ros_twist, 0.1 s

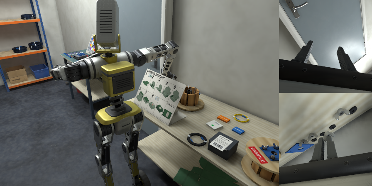R 158 -718 853, -13 -70 -71, 90 -38 20, 9. L 405 -205 1205, 50 -87 0, 71 41 57, 62. Base. Camera -1032 486 1620, 74 -49 -46, -56 -83 -2

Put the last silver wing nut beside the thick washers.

right_twist: {linear: {x: -0.008, y: -0.003, z: 0.000}, angular: {x: -0.10, y: -0.41, z: -0.50}}
right_gripper: {position: 0.006}
left_twist: {linear: {x: 0.000, y: 0.000, z: 0.000}, angular: {x: 0.00, y: 0.00, z: 0.00}}
left_gripper: {position: 0.062}
cmd_vel: {linear: {x: 0.000, y: 0.000}, angular: {z: 0.00}}
